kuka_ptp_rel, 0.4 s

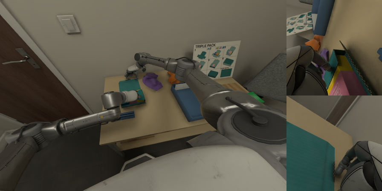R joints 65 38 -64 60 104 -50 -47, 783 -169 7, 3 6 -100, 40 92 7, 26, tips 15 22 122, 17 81 124, 7 47 80, -11 43 72. L joints 50 29 -77 117 16 -52 -1, 547 -104 47, 62 -9 -78, 9 99 -3, 71, tips 9 9 133, 16 -110 135, 7 -47 80, -11 -43 71. Torso joints 676. Base. Camera 125 -29 590, 59 -23 -78, -36 -93 0

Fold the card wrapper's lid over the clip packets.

R: PTP_REL {A1 1.74, A2 -0.67, A3 -2.83, A4 0.16, A5 -2.99, A6 -1.32, A7 3.97}
R: GRIP(23.2)
R: SET_thumb({thumb_x 0.5, thumb_y 1.3, thumb_z 0.0})
R: SET_index({index_x 0.1, index_y -1.2, index_z 0.2})
L: PTP_REL {A1 0.02, A2 -0.02, A3 0.00, A4 -0.05, A5 0.04, A6 0.02, A7 -0.01}
L: GRIP(56.5)
